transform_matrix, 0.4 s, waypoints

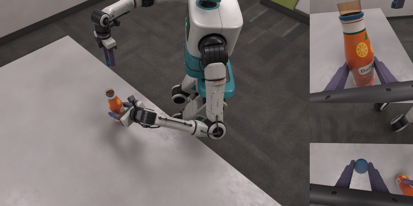R 535 63 178, 0 0 -100, -65 76 0, 40. L 477 308 87, 67 -50 -56, -58 -81 2, 66. Camera 254 897 996, 3 -57 -82, -100 -5 0
right matrix: -0.756 -0.654 0.003 0.535 -0.654 0.756 -0.003 0.063 0.000 -0.004 -1.000 0.178; gripper: 0.040
left matrix: 0.464 -0.585 0.665 0.477 -0.311 -0.811 -0.496 0.308 0.829 0.023 -0.558 0.087; gripper: 0.066

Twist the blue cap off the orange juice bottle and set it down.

right matrix: -0.826 -0.563 0.002 0.537 -0.563 0.826 0.004 0.063 -0.004 0.002 -1.000 0.115; gripper: 0.031
left matrix: 0.552 -0.245 0.797 0.443 -0.143 -0.969 -0.199 0.446 0.822 -0.005 -0.570 0.088; gripper: 0.057
